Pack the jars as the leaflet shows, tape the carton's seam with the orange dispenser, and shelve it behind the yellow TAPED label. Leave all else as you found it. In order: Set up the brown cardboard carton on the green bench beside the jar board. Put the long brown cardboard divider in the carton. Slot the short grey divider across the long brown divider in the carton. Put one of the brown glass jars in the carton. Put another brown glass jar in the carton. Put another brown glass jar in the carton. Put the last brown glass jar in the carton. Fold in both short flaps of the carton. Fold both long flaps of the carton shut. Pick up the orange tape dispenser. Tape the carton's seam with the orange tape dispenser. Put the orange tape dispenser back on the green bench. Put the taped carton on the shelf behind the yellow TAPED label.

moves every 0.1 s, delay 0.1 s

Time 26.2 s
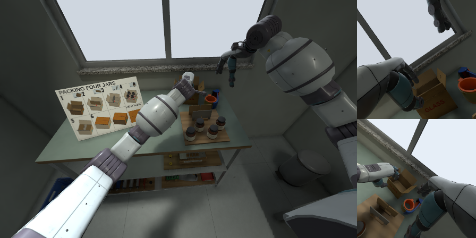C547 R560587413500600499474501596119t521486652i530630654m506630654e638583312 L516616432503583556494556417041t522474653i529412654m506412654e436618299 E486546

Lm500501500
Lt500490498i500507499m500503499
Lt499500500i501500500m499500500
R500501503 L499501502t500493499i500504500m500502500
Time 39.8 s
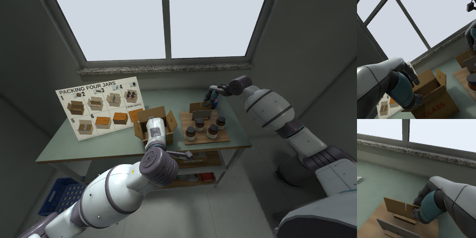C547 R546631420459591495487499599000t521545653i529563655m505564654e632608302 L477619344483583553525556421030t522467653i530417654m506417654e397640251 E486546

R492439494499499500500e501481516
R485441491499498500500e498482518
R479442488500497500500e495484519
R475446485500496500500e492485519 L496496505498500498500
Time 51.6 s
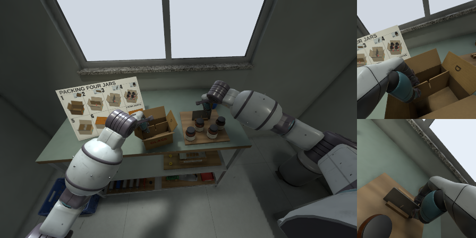C547 R546643407517598502486500599002t522546653i530569655m506569654e632600309 L456640365522597513536504407000t522451653i530432654m506434654e398642247 E486546

Rt500504500m500496500
Rt501507498i500495498m500498499 Lt502489497i499507498
Rt502516494i500491495m500496497
Rt503524490i499486493m500494496
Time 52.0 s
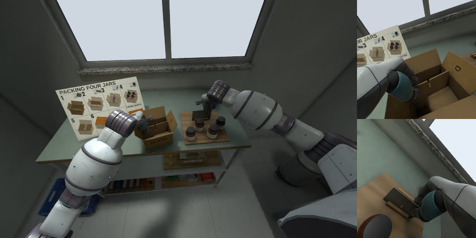C547 R546643407517598502486500599000t522547653i530566655m506567655e632600309 L456640365522597513536504407000t522452653i529432654m506434654e398642247 E486546

Rt502522491
R500498500t502522491i499485494m501492496
R500486500t502521492
R499472500e500494505
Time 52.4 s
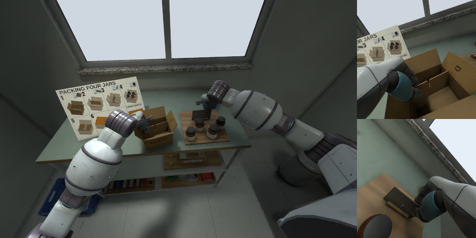C547 R546640407517598503486500599000t521549653i530566654m506567654e632599309 L456640365522597513536504407000t522452653i529432654m506434654e398642247 E486546

R499455500e499489508
R496448498500502500500e497487513
R486450492500507500500e487491519
R473465483499514500500e474499525
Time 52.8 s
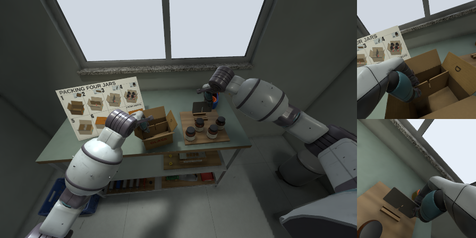C547 R542620404517599502493499600000t521549653i530566654m506567654e630595314 L456640365522597513536504407000t522452653i529432654m506434654e398642247 E486546

R458474476499521500500e465492535
R451482473499525499500e460480542
R459488477499521499500e465479536
R471492484500515499500e473483526
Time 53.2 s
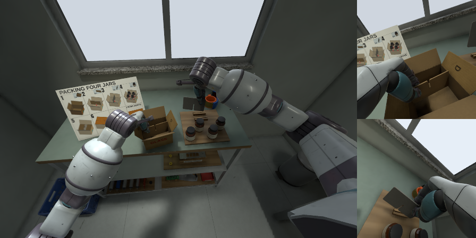C547 R527613395516599497521500598000t521549653i530566654m506567654e616590328 L457640365522597513536504407000t522452653i529432654m506434654e399642247 E486546

R479496487499512499500e478486520
R480496488499511500500e482476521
R479495489499510500500e486458523
R478496488499510500500e486446525
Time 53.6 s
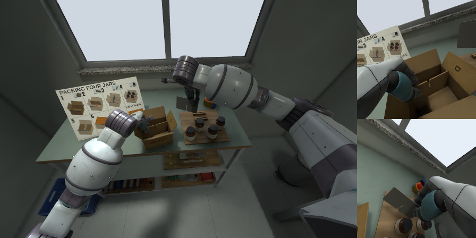C547 R518612389516599494536500593000t521549653i530566654m506567654e608579337 L456640365522597513536504407000t522452653i529432654m506434654e398642247 E486546

R477494488499512500500e482442524
R477495487499512500500e477446522
R477493487500512500500e474450519
R476494486499513500500e470454517
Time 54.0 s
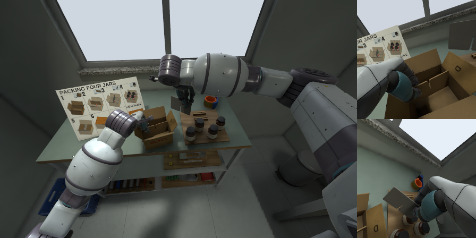C547 R509610384515599492552499585000t521549653i530566654m506567654e600556346 L456640365522597513536504407000t522452653i529432654m506434654e398642247 E486546

R467491482499517500500e456448518
R457489477499521500500e442444518
R449488473499525500500e433447515
R446489469499527500500e429456510 Lt500489496m500504498
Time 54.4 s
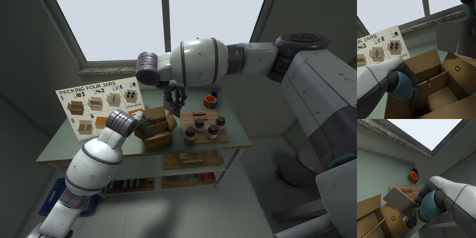C547 R492606374511599488575500566000t521549653i530566654m506567654e577535352 L456640365522597513536504407000t522452653i529432654m506434654e398642247 E486546

R449490470499527500500e432464504
R455493474499527500500e438467499
R466508481499519500500e450472496
R477525488e462481496
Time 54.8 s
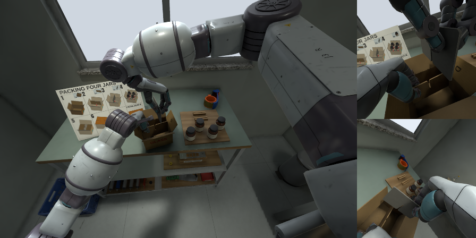C547 R474605363507599485593499536000t521549653i530566654m506567654e552520353 L457640365522597513536504407000t522452653i529432654m506434654e398642247 E486546

R488525495499502501500e478491497
R496512499e492497499
hold
R501501499
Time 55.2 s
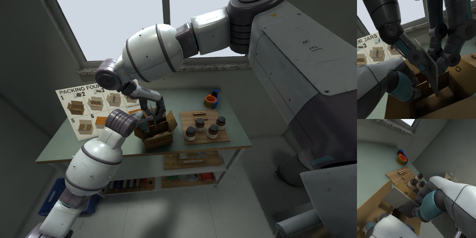C547 R471611361506598484594500534000t521549653i530566654m506567654e546517351 L456640365522597513536504407000t522452653i529432654m506434654e398642247 E486546

hold
hold
hold
R499500500
